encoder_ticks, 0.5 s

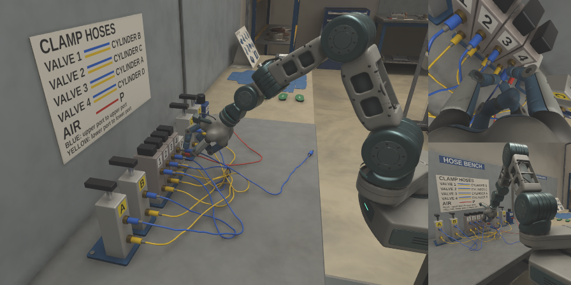R joints -50 71 24 111 -11 6 78, 681 -4 116, 64 -4 -77, -7 -100 0, 2, tips 0 -11 156, 32 0 161, 0 11 158, 23 0 99. Torso joints 576. Base. Camera 407 831 606, 22 -86 -46, -97 -24 -1
1483,2855,2318,3313,1921,2119,2937,2,0,-11,156,32,0,161,0,11,158,23,0,99,576,0,0,2048

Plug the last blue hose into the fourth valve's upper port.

1487,2845,2327,3301,1925,2123,2941,0,0,0,150,30,0,161,0,-4,149,23,0,99,576,0,0,2048
